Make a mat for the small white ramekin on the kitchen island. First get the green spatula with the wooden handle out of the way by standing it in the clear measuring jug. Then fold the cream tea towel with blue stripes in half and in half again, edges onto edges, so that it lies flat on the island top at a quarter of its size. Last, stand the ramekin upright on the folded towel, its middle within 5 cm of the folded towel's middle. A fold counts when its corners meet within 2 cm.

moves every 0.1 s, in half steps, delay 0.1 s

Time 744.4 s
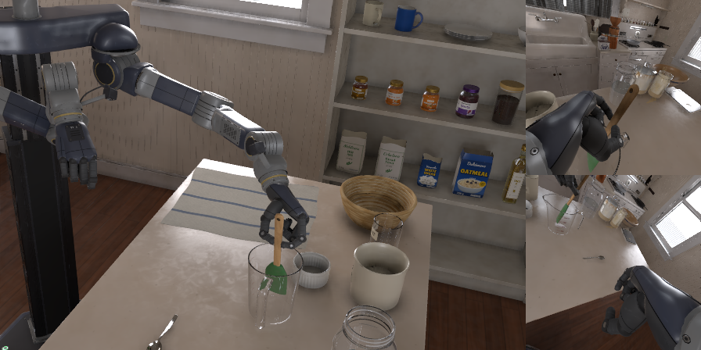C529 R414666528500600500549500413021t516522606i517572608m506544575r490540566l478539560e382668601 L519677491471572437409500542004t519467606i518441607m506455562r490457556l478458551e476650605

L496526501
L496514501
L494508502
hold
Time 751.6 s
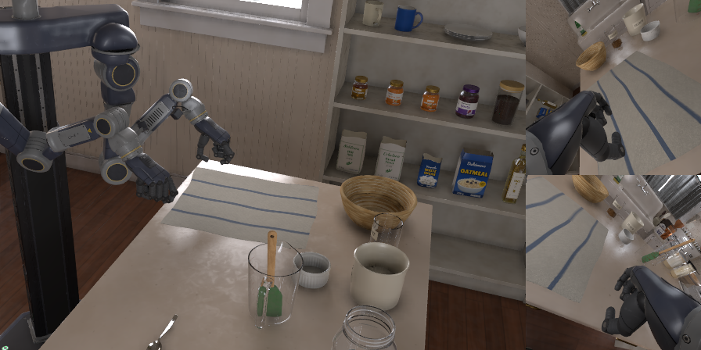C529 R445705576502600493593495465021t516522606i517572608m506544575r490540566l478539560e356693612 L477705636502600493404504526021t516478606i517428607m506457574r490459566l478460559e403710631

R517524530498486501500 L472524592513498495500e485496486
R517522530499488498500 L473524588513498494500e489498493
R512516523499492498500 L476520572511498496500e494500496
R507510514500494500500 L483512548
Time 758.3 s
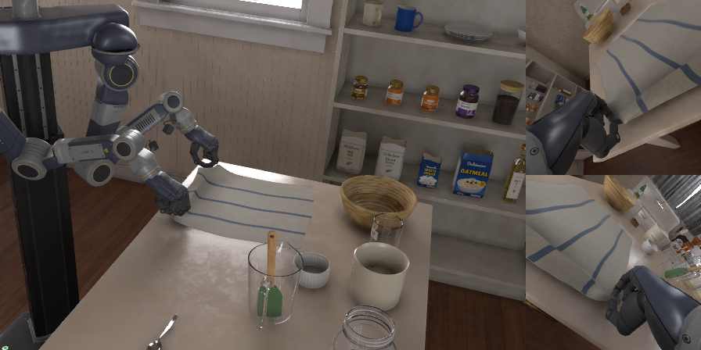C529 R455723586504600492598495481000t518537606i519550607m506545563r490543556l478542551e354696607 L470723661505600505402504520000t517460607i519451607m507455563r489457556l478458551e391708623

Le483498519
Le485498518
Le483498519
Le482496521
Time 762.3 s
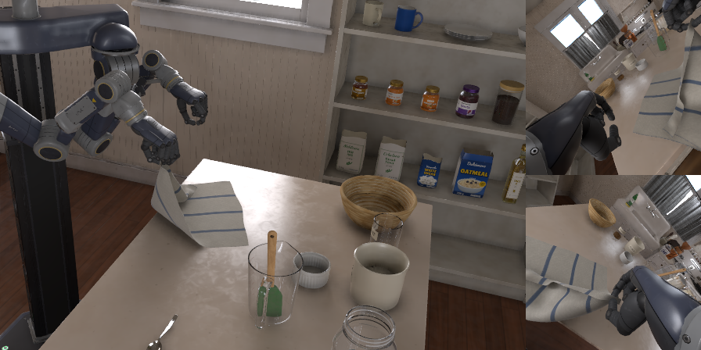C529 R448680581504600492598495482000t518537606i519550607m506545562r490543556l478542551e369682611 L463684653530593481423536553007t517469607i519437608m507457566r490458558l478460553e382701659

R515468512e518470511 L509542470496494531500t500506499i499495499m500499505
R515466512 L508542468494494532500r500500502
R515464512 L509542470494492532500t500500499r500500502
R517464511 L509544470494492532500r500500502
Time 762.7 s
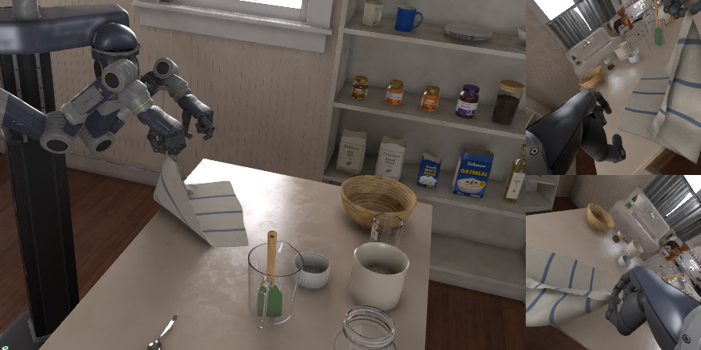C529 R452674584504600492598495482000t518537606i519550607m506545562r490543556l478542551e373676612 L465694646509597478414519548027t516482606i517424608m506456574r490459563l479461559e384701662

R516464509 L508544468496494531500i499501500
R514466510 L508544468496494531500t500499500r500501501
R514468510 L507542470495494529500r500501501e530504507
R511472509 L505534477495494523500i500501500
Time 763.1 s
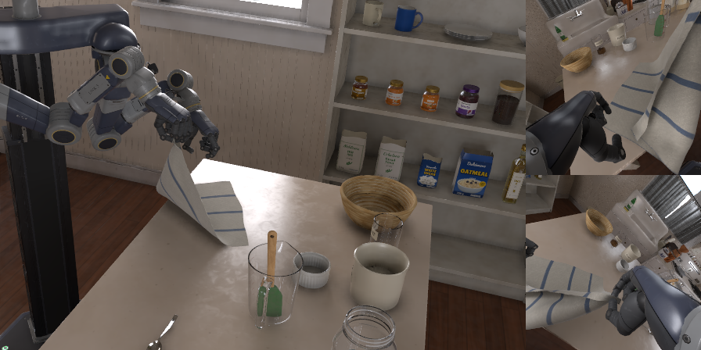C529 R456666586504600492598495482000t518537606i519550607m506545562r490543556l478542551e377669612 L466704639486595474410498543026t516482606i516425608m506456574r490459565l479461559e389700666

R506480506 L503522484497496516500
R501488504 L501512491499498509500
hold
hold
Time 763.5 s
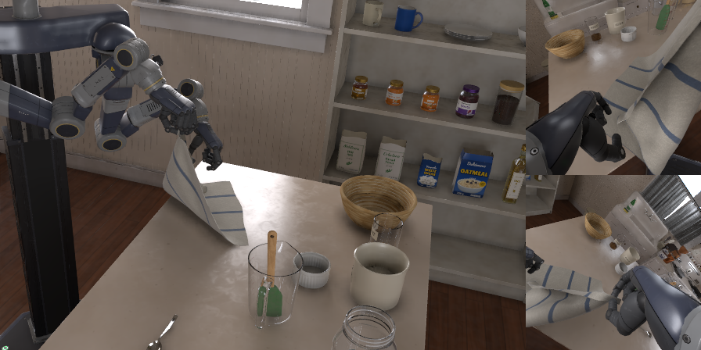C529 R458662587504600492598495482000t518537606i519550607m506545562r490543556l478542551e379665612 L467710635474592470409487540025t516481606i516426608m506456574r490460566l479461559e393701667

hold
hold
hold
hold
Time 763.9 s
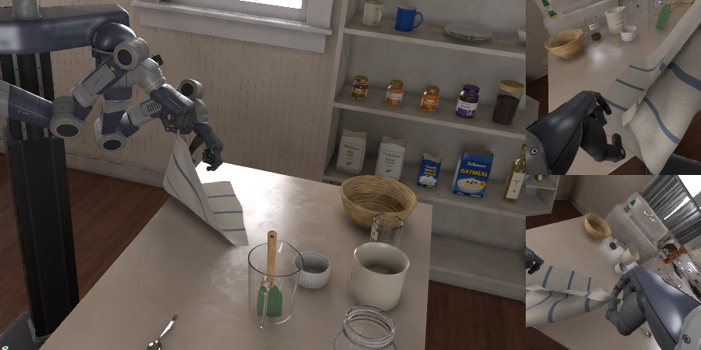C529 R458661587504600492598495482000t518537606i519550607m506545562r490543556l478542551e379665612 L467710635474592470409487540025t516481606i516426608m506456574r490460566l479461559e393701667

hold
hold
hold
L499500496502504499500
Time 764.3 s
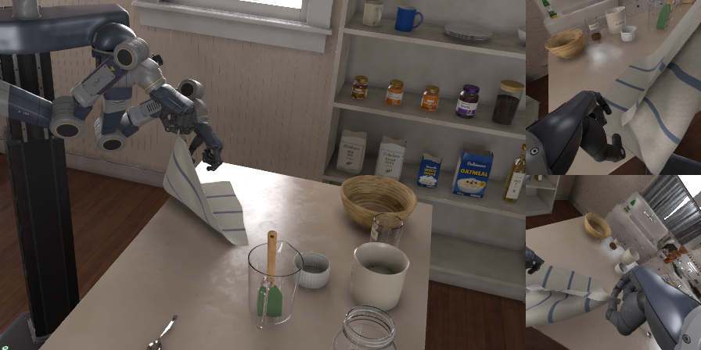C529 R458662587504600492598495482000t518537606i519550607m506545562r490543556l478542551e379665612 L467710635474592470409487540025t516481606i516426608m506456574r490460566l479461559e393701667

L499504492504510499500
L502506487508520497500
L506508481509528497500
L507510478511532496500
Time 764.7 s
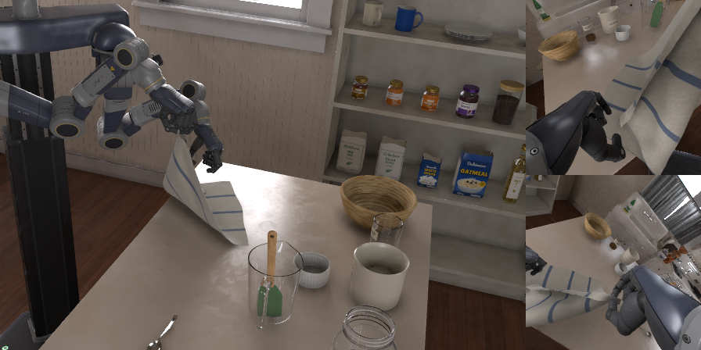C529 R458662587504600492598495482000t518537606i519550607m506545562r490543556l478542551e379665612 L468711633472593476413486548025t516481606i516426608m506456574r490460566l479461559e396700669

L507512477513534494500
L504512475513534494500
L504510475511534496500
L504512475511532496500
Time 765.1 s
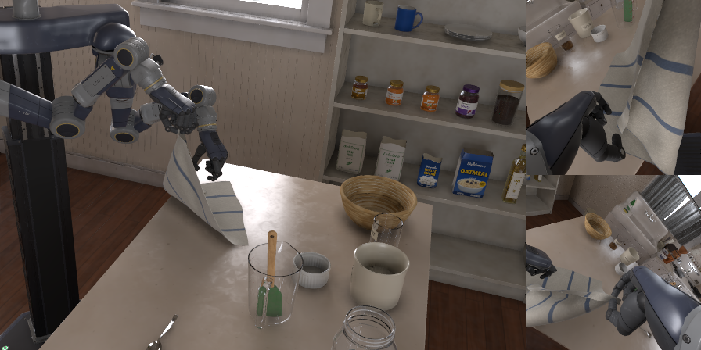C529 R458662587504600492598495482000t518537606i519550607m506545562r490543556l478542551e379665612 L470713628471595492428484567025t516481606i516426608m506456575r490460566l479461559e404697676

L502518476511530494500
L497526480507520496500
L492534482503510497500
L485530488
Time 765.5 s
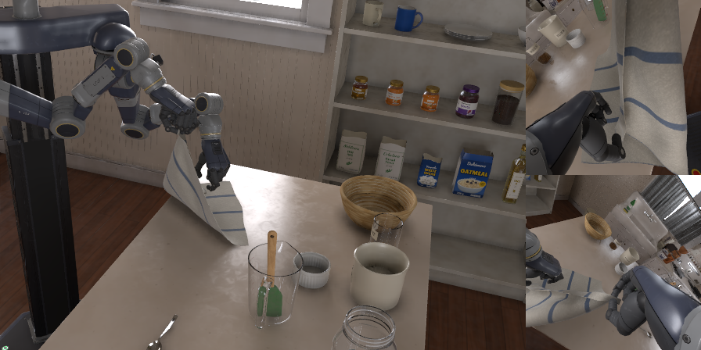C529 R458662587504600492598495482000t518537606i519550607m506545562r490543556l478542551e379665612 L471718624473596506443479580025t516481606i516426608m506456575r490460566l479461559e412695679

L481520494
L483510500
L488504502
hold
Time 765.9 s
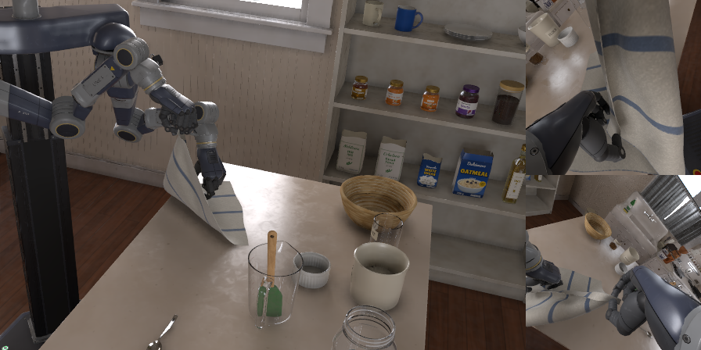C529 R458662587504600492598495482000t518537606i519550607m506545562r490543556l478542551e379665612 L468723622474596507444480580025t516481606i516426608m506456575r490460566l479461559e407697677

L496498501
hold
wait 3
Lt501496500i501505500
L496500501
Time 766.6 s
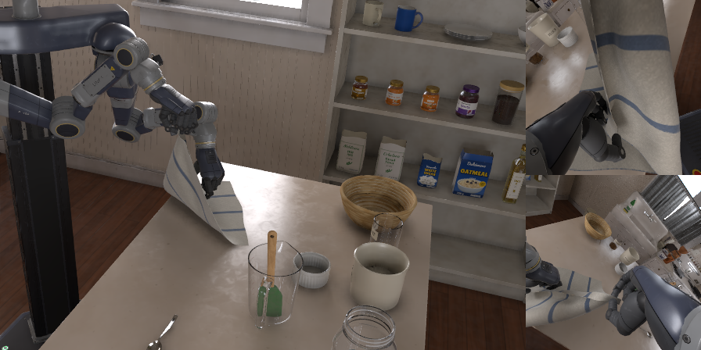C529 R458662587504600492598495482000t518537606i519550607m506545562r490543556l478542551e379665612 L467723622474596506444480580025t516481606i516426608m506456575r490460566l479461559e406697677

L494500500i501505500
Lt500498500i500505500
L496498499t500498500i500505500
L496498499t500497500i500505500
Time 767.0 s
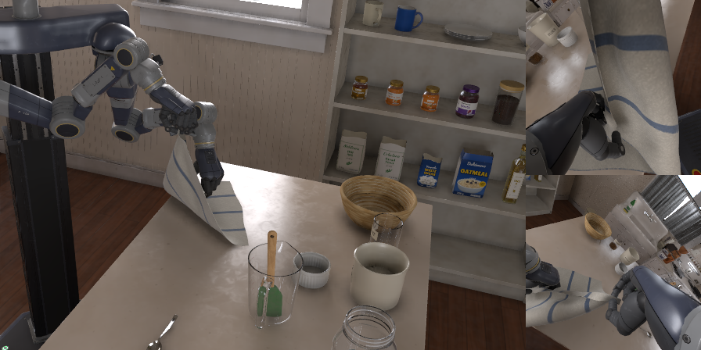C529 R458662587504600492598495482000t518537606i519550607m506545562r490543556l478542551e379665612 L467723622474596506444480580017t517477606i517433608m506456574r490460566l479461559e406697677

L496498499t501496500i501505500
L496498499t501496500i501505500
Lt500496500i500505500
L496498501t500496500i500505500
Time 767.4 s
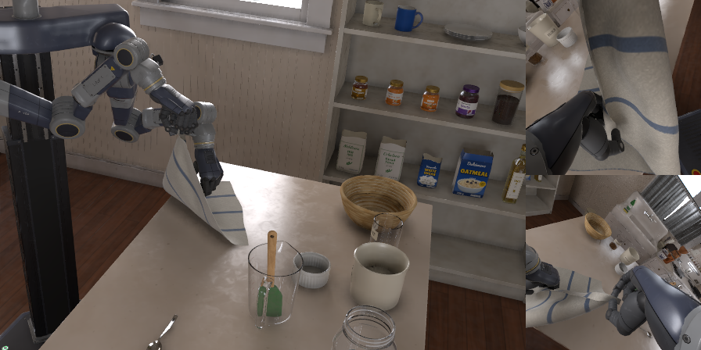C529 R458662587504600492598495482000t518537606i519550607m506545562r490543556l478542551e379665612 L467723622474596506444480580010t518472606i518439608m506456574r490460566l479461559e405697677

Lt500496500i501505500
Lt500496500i501505500
Lt500496500i501505500
Lt500496500i500505499
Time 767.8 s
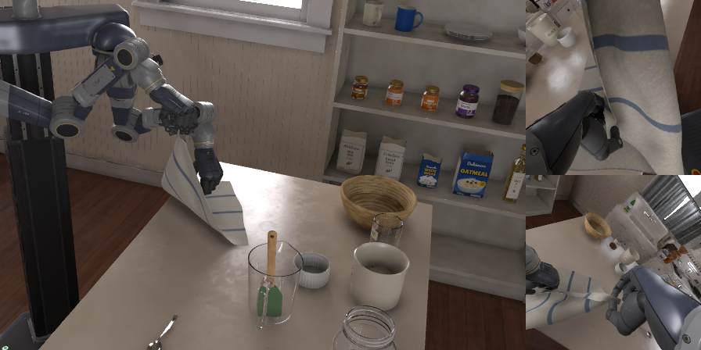C529 R458662587504600492598495482000t518537606i519550607m506545562r490543556l478542551e379665612 L466723622474596506444480580002t517467607i519445608m506456574r490460566l479461559e405697677

Lt500496500i500505499
Lt500496500i501505499
Lt500496499i501505498
Lt500495499
